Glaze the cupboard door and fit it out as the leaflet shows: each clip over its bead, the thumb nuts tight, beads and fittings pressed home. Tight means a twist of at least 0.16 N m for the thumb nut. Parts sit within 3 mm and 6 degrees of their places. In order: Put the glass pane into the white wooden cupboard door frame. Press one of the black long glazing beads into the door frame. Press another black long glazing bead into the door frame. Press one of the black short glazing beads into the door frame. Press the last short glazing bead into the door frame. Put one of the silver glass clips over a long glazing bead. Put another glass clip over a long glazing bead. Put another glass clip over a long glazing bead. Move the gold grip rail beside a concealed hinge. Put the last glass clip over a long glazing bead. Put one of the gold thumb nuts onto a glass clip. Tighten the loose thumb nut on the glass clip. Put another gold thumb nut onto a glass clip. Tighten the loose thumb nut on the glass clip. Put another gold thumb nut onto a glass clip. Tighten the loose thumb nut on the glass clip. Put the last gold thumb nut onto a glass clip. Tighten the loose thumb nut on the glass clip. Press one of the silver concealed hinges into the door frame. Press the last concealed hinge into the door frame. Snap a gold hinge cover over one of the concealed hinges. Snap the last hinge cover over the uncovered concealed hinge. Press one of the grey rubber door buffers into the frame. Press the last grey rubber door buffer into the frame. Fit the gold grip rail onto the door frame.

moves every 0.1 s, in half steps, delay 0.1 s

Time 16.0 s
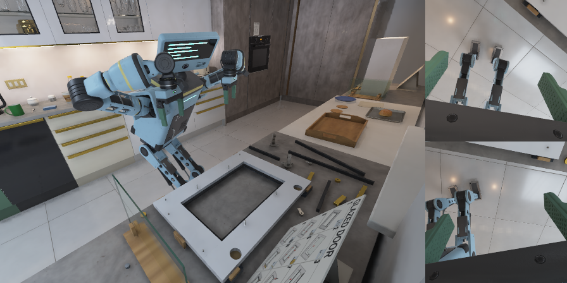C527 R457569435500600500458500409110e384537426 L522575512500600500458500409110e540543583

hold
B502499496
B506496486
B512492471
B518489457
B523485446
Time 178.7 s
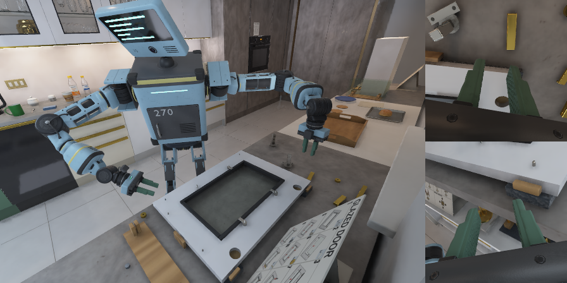C527 R430643415592537489488500401040e324573444 L605618436499600500562500422028e591551512

L568498501500470498500
L560498500500474498500
L546498499500480498500
L534498498500486500500
L520500499500490500500
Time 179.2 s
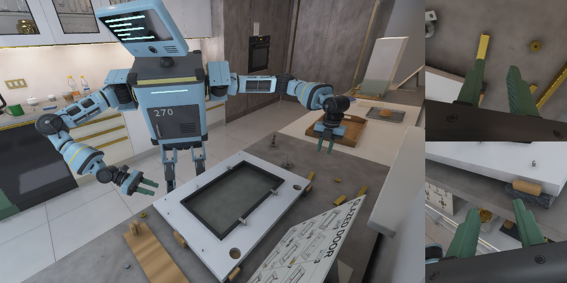C527 R430643415592537489488500401040e324573444 L621617436500600500579500439028e591555508

L512500501
hold
hold
hold
R500498500 L500498500
R500496500e496502498 L500496500e500500500
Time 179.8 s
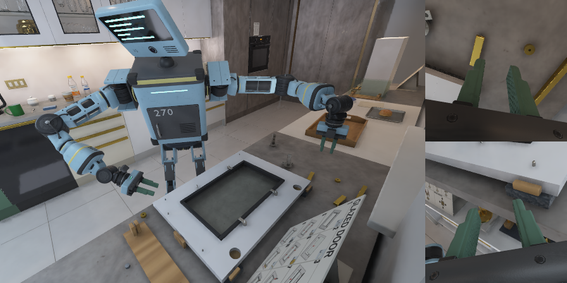C527 R430643415592537489488500401040e324573444 L623617436500600500581500441028e591556506

Re492506499 Le502506502
Re488512497 Le502514502
Re488512497 Le502520502
Re486514497 Le502524502
Re486514497 Le502528502
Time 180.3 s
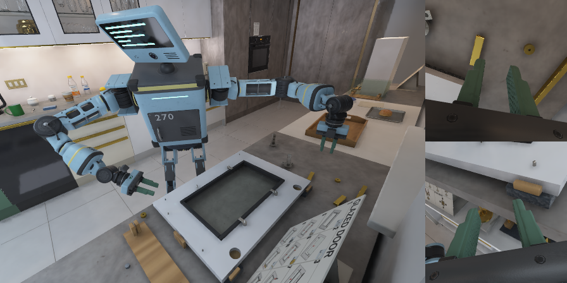C527 R430643415592537489488500401040e322576443 L623617436500600500581500441028e591558507

Re486516497 Le500530500
Re488516497 Le500532500
Re490514497 Le500532498
R500500500e492512499 L500502500e500530498
Re494510498 Le500526496
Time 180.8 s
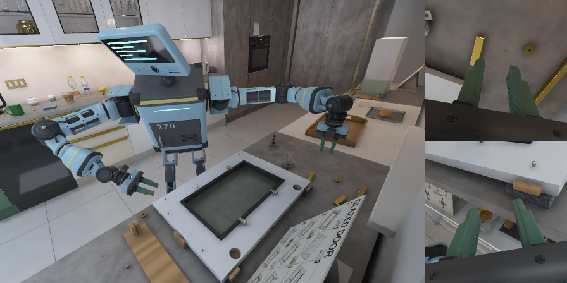C527 R430642415592537489488500401040e318580443 L623617437500600500581500441028e592566507

R500502500e496508498 Le500522496
Re498506498
L500500500
hold
hold
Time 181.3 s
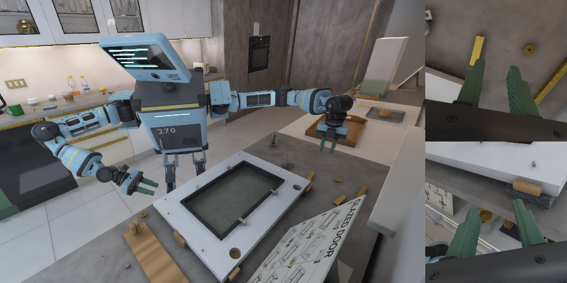C527 R430642415592537489488500401040e317581442 L623617436500600499581500441028e592571507

hold
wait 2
R502500498
R502500496 B499501498
R501502492500498500500 B497502496
R501502492 B496503494
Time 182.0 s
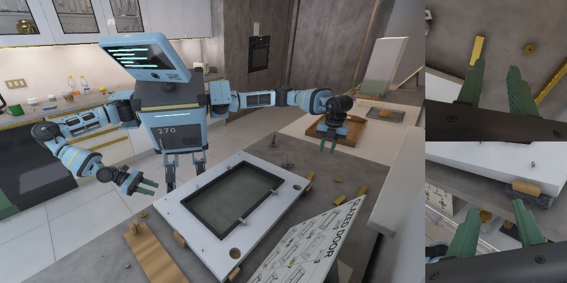C527 R430643415592537489488500401040e317581442 L623617436500600500581500441028e592571506

R503500492500496500500 B496504493
R505500488 B495505492
R505500482500496500500 B494505491
R505500484500496500500 B493506489
R505500482500496500500 B492506488
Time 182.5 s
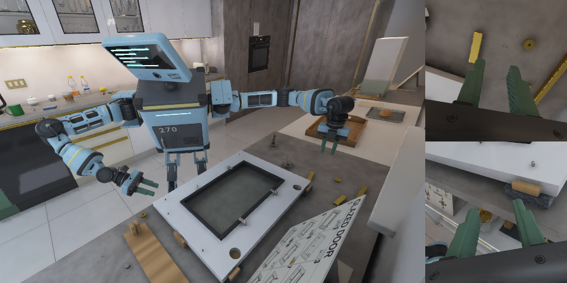C527 R430643415592537489488500401040e320579445 L623617434500600500579500439028e593571505

R507500479500494500500 B491507486
R506500477500494500500 B490508485
R508500475500494500500 B490509484
R508500473500494500500 B489509484
R508500471500492500500 B489509483
